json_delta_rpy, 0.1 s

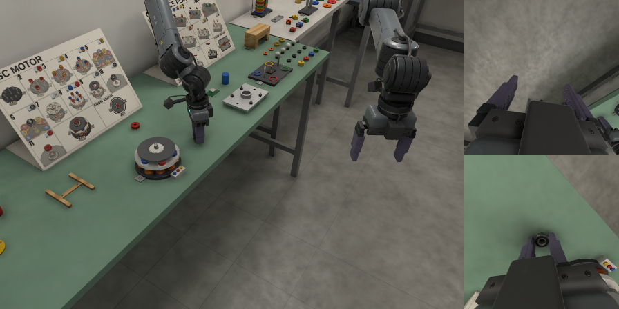R 260 -275 18, 0 0 -100, 96 29 0, 31. L 570 169 218, 0 0 -100, 0 -100 0, 94. Base. Camera 1244 -185 788, -76 2 -65, 0 100 3

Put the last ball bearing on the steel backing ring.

{"right": {"position": {"x": 0.1, "y": 0.1, "z": 8.0}, "grip": 0.26}}
